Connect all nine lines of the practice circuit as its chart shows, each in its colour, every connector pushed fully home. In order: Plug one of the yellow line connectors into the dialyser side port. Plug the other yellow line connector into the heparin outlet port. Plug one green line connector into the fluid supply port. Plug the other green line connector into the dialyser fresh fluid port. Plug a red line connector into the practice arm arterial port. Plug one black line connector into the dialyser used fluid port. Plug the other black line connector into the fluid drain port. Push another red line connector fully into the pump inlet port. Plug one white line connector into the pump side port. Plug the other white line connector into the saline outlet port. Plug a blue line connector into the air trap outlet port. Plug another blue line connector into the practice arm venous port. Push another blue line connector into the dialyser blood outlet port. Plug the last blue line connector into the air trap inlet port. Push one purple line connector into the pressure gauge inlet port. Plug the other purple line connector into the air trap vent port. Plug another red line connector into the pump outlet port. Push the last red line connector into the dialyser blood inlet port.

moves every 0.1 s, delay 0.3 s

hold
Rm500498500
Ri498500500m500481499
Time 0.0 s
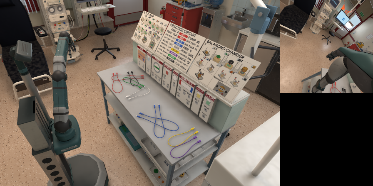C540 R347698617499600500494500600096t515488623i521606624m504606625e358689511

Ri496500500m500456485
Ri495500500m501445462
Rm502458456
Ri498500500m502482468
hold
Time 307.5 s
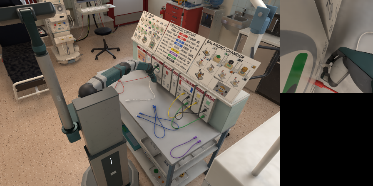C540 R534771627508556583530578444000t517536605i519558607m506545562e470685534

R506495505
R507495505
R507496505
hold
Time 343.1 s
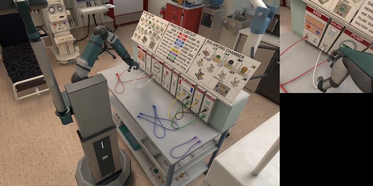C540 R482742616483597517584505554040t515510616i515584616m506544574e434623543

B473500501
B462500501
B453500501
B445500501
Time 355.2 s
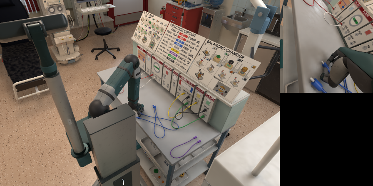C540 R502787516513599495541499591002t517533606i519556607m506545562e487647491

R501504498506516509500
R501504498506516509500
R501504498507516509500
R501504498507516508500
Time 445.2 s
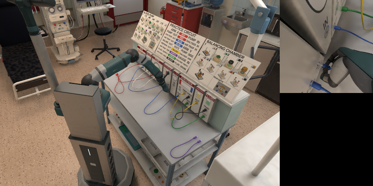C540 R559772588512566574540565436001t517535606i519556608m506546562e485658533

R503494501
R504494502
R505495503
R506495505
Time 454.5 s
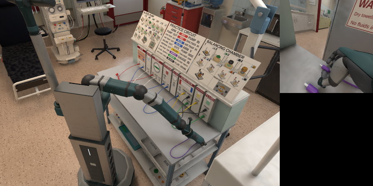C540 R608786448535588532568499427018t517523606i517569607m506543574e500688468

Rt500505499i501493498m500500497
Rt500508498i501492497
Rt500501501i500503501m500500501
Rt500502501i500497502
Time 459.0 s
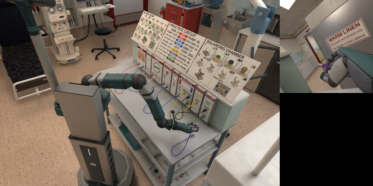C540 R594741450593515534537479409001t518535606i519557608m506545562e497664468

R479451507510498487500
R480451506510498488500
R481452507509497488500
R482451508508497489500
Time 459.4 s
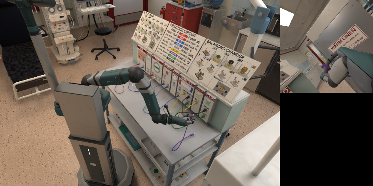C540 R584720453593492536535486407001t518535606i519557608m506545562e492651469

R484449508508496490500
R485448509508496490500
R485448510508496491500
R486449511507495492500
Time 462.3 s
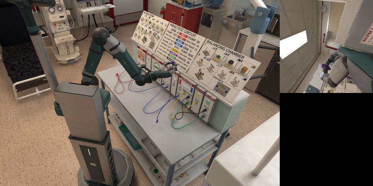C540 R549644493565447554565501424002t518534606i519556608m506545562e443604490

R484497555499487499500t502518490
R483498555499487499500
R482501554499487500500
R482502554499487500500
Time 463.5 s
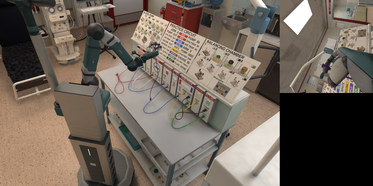C540 R525644558528447580594501467002t518535606i519556608m506545562e438604502

R487505526499494500500
R490503518500496500500t502517491i504484489
R494502512500497500500t502512494i503487492m500500499
R497502506t501508496i502491494
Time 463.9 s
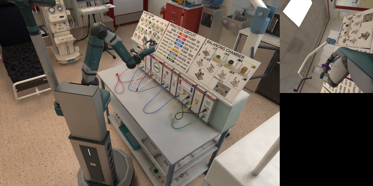C540 R519646574517447583598500480002t518535606i519556608m506545562e440605508

Rt501507497
hold
Rm500500501
hold
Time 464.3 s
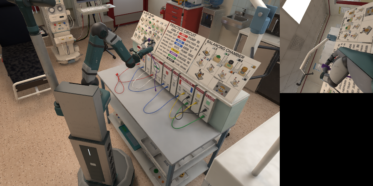C540 R516647578515447583599500483002t518534606i519556608m506545562e441606509

hold
hold
hold
hold
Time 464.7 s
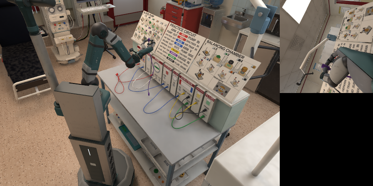C540 R516647578514447583599500483002t518534606i519556608m506545562e441606509

hold
hold
hold
hold
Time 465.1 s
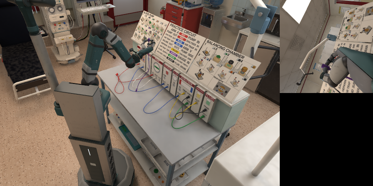C540 R516647578514447583599500483002t518534606i519556608m506545562e441606509

hold
hold
hold
hold
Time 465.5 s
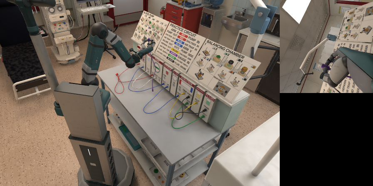C540 R516647578514447583599500483002t518534606i519556608m506545562e441606509

hold
hold
hold
hold
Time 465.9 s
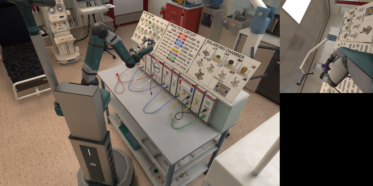C540 R516647578514447583599500483002t518534606i519556608m506545562e441606509

hold
hold
hold
hold
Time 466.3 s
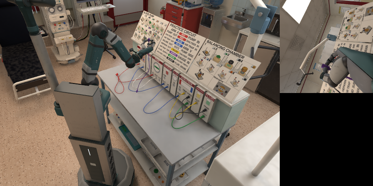C540 R516647578514447583599500483002t518534606i519556608m506545562e441606509

hold
hold
hold
hold
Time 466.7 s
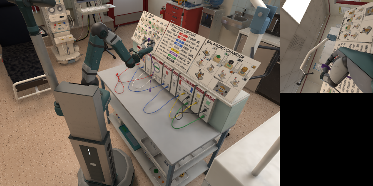C540 R516647578514447583599500483002t518534606i519556608m506545562e441606509

hold
hold
hold
hold
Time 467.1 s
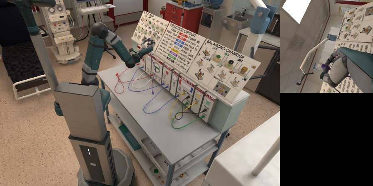C540 R516647578514447583599500483002t518534606i519556608m506545562e441606509

hold
hold
hold
hold
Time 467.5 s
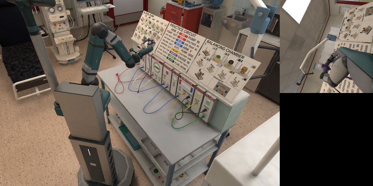C540 R516647578514447583599500483002t518534606i519556608m506545562e441606509

hold
hold
hold
hold
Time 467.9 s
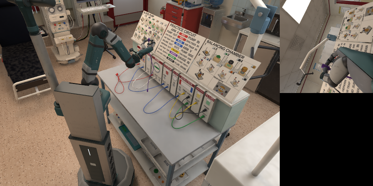C540 R516647578514447583599500483002t518534606i519556608m506545562e441606509

hold
hold
hold
hold
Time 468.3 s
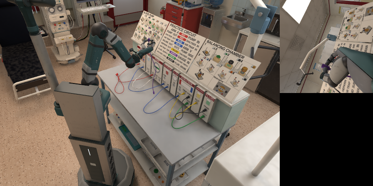C540 R516647578514447583599500483002t518534606i519556608m506545562e441606509

hold
hold
hold
hold
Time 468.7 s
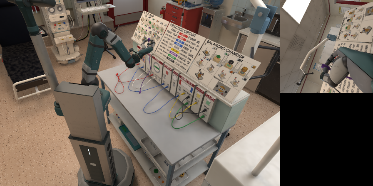C540 R516647578514447583599500483002t518534606i519556608m506545562e441606509

hold
hold
hold
hold
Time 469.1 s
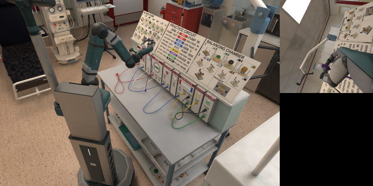C540 R516647578514447583599500483002t518534606i519556608m506545562e441606509

hold
hold
hold
hold
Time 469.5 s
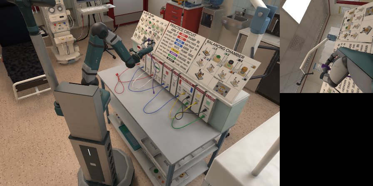C540 R516647578514447583599500483002t518534606i519556608m506545562e441606509

hold
hold
hold
hold
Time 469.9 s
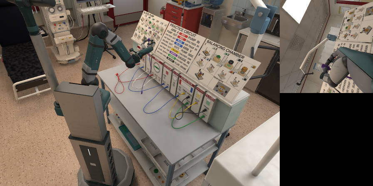C540 R516647578514447583599500483002t518534606i519556608m506545562e441606509

hold
hold
hold
hold
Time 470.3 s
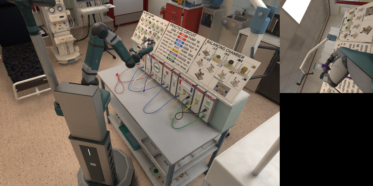C540 R516647578514447583599500483002t518534606i519556608m506545562e441606509

hold
hold
hold
hold
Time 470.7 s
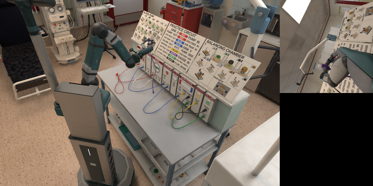C540 R516647578514447583599500483002t518534606i519556608m506545562e441606509

hold
hold
hold
hold
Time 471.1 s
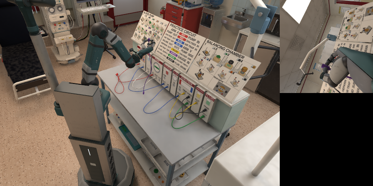C540 R516647578514447583599500483002t518534606i519556608m506545562e441606509

Rt501508496i501492495
hold
hold
hold
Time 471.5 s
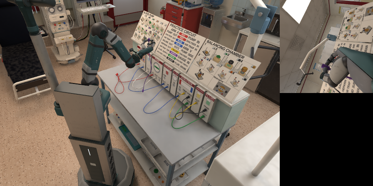C540 R516647578514447583599500483002t518534606i519556608m506545562e441606509

hold
hold
hold
hold
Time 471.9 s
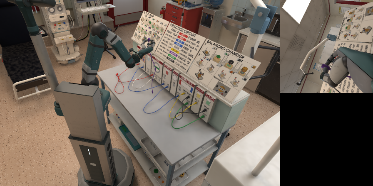C540 R516647578514447583599500483002t518534606i518556608m506545562e441606509

hold
hold
hold
hold
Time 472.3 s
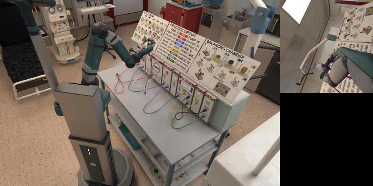C540 R516647578514447583599500483002t518534606i518556608m506545562e441606509

hold
hold
hold
hold
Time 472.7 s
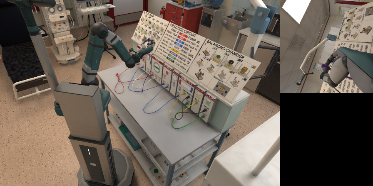C540 R516647578514447583599500483002t518534606i518556608m506545562e441606509

hold
hold
hold
hold
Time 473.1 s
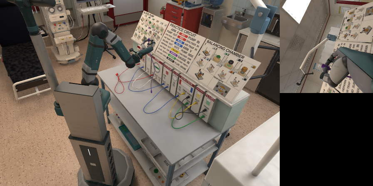C540 R516647578514447583599500483002t518534606i518556608m506545562e441606509

R499504500
R497508499
R496514499
R496520500
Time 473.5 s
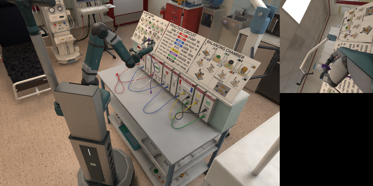C540 R516647578514447583599500483002t518534606i518556608m506545562e441606509

R498527498498500501500
R500534494496502503500
R501538490494503504500
R504540488492504505500
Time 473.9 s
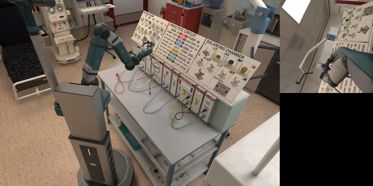C540 R515656577515448584599501483002t518534606i518556608m506545562e446609513

R508542484490506507500
R512542480488507508500
R514539479487507510500t501509496i502491494
R515537479486507511500t502511495i503489493
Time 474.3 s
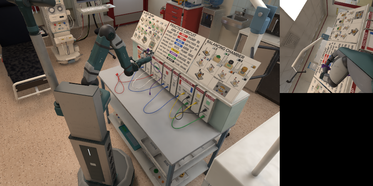C540 R517674572523459588597506477002t518534606i518556608m506545562e453613517

R514535478486507511500t502513494i503487492
R513535478486506512500t502515492i501485490
R513535480486505513500t503517490i499484489
R513535482487505514500t504519489i503483488
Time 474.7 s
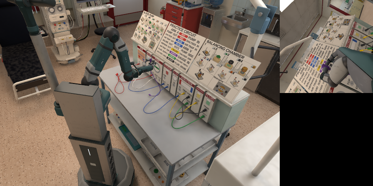C540 R523691564537482591593514465002t518534607i523556608m506545562e457615515

R514534484488504514500
R515533486488504515500t503518489
R516532489489503516500
R517531493490502516500
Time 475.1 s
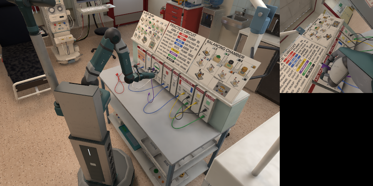C540 R529707556544507589586524455001t519535606i518556608m506545562e460615512

R520531498490501517500
R523530503491501518500
R525530506492501518500
R526530509493501518500
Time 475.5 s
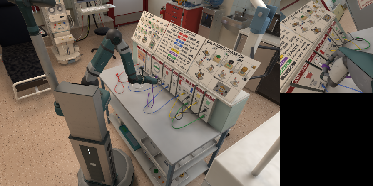C540 R535720554543527586579534449001t519535606i518556608m506545562e462616511

R528530512493501518500
R531529514492500518500
R531529514492500517500
R529528514493500516500
